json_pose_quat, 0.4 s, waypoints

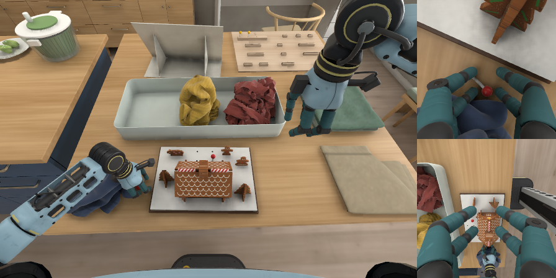R 399 -201 351, 0 1 -100, -100 0 0, 28, tips 19 -22 131, 19 22 131, -19 22 131, -19 -22 131. L 388 238 18, 5 -13 -99, -92 -38 0, 27, tips 19 22 131, 19 -22 131, -19 -22 131, -19 22 131. Base. Head 0 55. Camera 125 0 684, 57 0 -82, 0 -100 0
{"right": {"position": [0.399, -0.201, 0.351], "rotation": [0.002, -0.708, 0.706, 0.004], "gripper": 0.028, "thumb": [0.019, -0.022, 0.131], "index": [0.019, 0.022, 0.131], "middle": [-0.019, 0.022, 0.131], "ring": [-0.019, -0.022, 0.131]}, "left": {"position": [0.388, 0.238, 0.018], "rotation": [0.038, 0.830, -0.553, 0.058], "gripper": 0.027, "thumb": [0.019, 0.022, 0.131], "index": [0.019, -0.022, 0.131], "middle": [-0.019, -0.022, 0.131], "ring": [-0.019, 0.022, 0.131]}, "base": [0.000, 0.000, 0.000], "head": [0.001, 0.961]}

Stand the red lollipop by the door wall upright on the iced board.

{"right": {"thumb": [0.019, -0.023, 0.131], "index": [0.019, 0.023, 0.131], "middle": [-0.019, 0.021, 0.130]}, "left": {"position": [0.389, 0.238, 0.017], "rotation": [0.039, 0.830, -0.553, 0.059], "gripper": 0.011, "thumb": [0.019, 0.013, 0.131], "index": [0.019, -0.013, 0.131], "middle": [-0.019, -0.013, 0.131], "ring": [-0.019, 0.014, 0.131]}}
